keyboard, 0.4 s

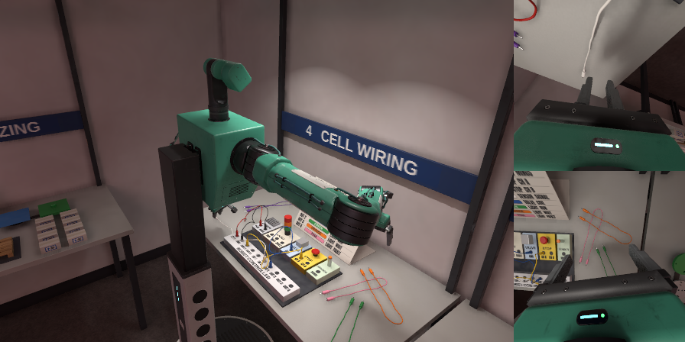R 429 751 1061, 24 94 25, 72 0 -69, 110. L -224 989 1600, -23 87 43, -71 15 -69, 27. Base. Camera 1089, 0 42 91, 100 1 0

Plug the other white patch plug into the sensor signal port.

L> d4 f35 w67 k1 e4 j9
